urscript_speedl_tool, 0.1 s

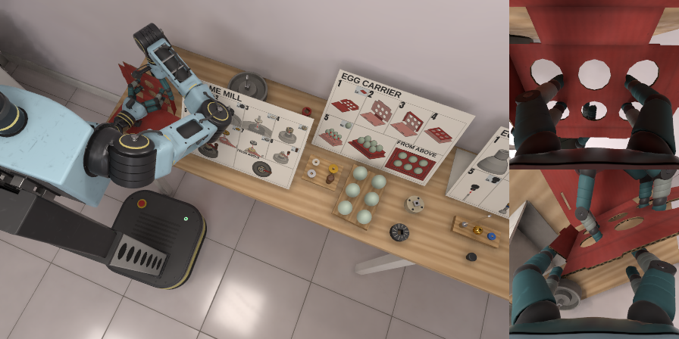R -297 1085 690, 0 100 -1, -60 1 80, 100, tips 18 -58 131, 19 58 131, -19 58 131, -19 -58 131. L -364 1143 701, 50 9 86, -87 0 50, 73, tips 19 44 131, 19 -45 132, -19 -46 131, -19 46 132. Base. Camera 1235, 0 95 33, 100 0 0

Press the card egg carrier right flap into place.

speedl(in_tool([0.028, 0.034, -0.002, 0.00, 0.00, 0.00]), a=5) # right
rq_move(28) # right
set_thumb([0.000, 0.000, 0.000]) # right
set_index([0.000, 0.000, 0.000]) # right
set_middle([0.000, 0.000, 0.000]) # right
set_ring([0.000, 0.000, 0.000]) # right
speedl(in_tool([0.000, 0.000, 0.000, 0.00, 0.00, 0.00]), a=5) # left
rq_move(124) # left
set_thumb([0.000, 0.000, 0.000]) # left
set_index([0.000, 0.000, 0.000]) # left
set_middle([0.000, 0.000, 0.000]) # left
set_ring([0.000, 0.000, 0.000]) # left
set_base([0.000, 0.000, 0.00])
